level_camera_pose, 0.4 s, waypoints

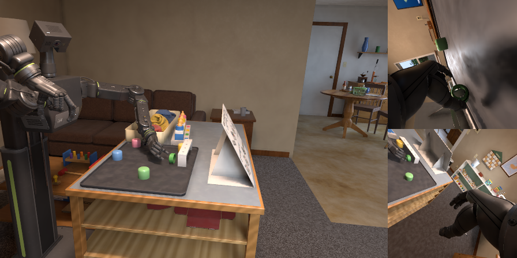R -376 188 728, 0 100 0, 98 0 18, 56, tips 13 5 105, 20 74 105, 5 74 105, -9 34 55, -18 33 50. L -123 482 1211, 83 53 -19, 22 0 97, 44, tips 13 -1 104, 13 -78 105, 5 -37 63, -8 -33 56, -18 -33 50. Base. Camera 521, 1 27 96, 100 -4 0
R406547432500600500598500518056t500500500i500500500m500500500r500500500l500500500 L469620553583553481522500597044t500500500i500500500m500500500r500500500l500500500 B500500500

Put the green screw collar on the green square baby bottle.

R406547432500600500598500518057 L476622551585549480523500597044t499500500m500501500l500501500
